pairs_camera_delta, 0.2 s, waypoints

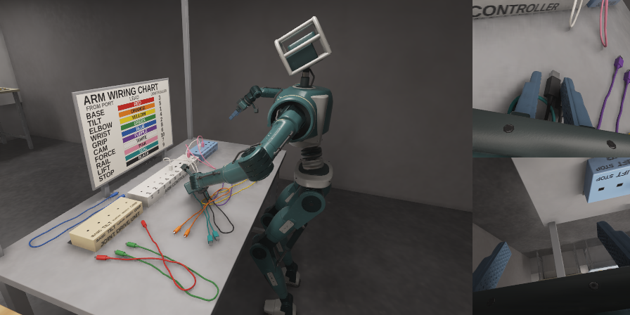R -13 -269 1652, -63 61 47, -31 36 -88, 110. L -173 123 1171, -15 14 98, 87 -46 20, 28. Base. Camera 598, 3 -92 -39

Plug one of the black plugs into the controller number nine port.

R: position x=+0 y=+0 z=+0 | L: position x=+2 y=-3 z=-10 rotation rx=-0.4 ry=+0.6 rz=-0.1 | base forward=+0 left=+0 turn_left=+0.0
